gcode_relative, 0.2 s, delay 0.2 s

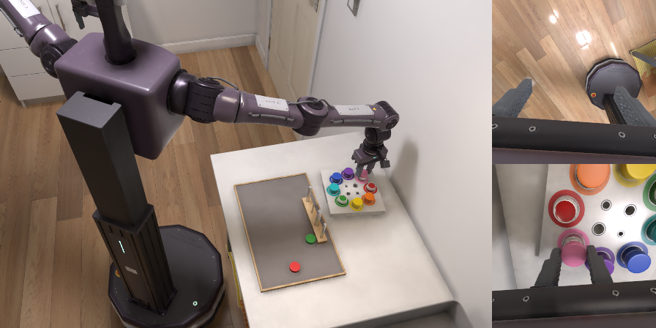R 401 -678 63, 0 0 -100, -69 72 0, 33. L 437 421 343, 0 0 -100, 0 -100 0, 110. Base. Camera -688 -643 1302, 59 23 -77, 38 -92 2

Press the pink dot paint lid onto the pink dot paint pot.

T1 G91 G1 X0.1 Y0.0 Z-4.6 A0.0 B0.0 C0.0 S23.9
